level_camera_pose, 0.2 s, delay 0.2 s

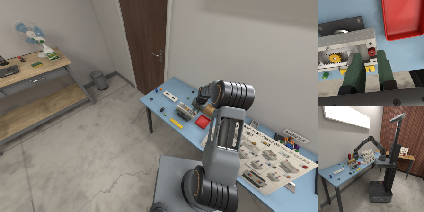R 295 661 500, 0 100 0, 71 0 -70, 21. Base. Camera 1617, 0 77 63, 100 0 0
R574665375500600500571500430021 B500500500

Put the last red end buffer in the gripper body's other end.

R574658375500600500571500430021
